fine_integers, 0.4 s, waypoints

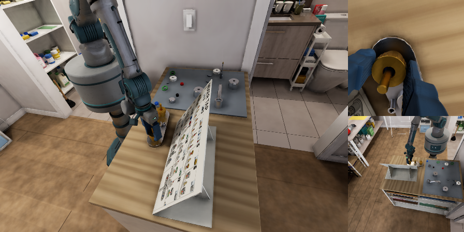R 427 -328 48, 0 0 -100, -86 51 0, 44. Base. Camera 694 -761 615, -23 68 -70, 97 24 -8
42744,-32769,4804,15502,-27303,10,4359,0,0,0

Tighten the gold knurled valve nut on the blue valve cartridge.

43220,-32147,4760,11197,-29389,-66,3773,0,0,0
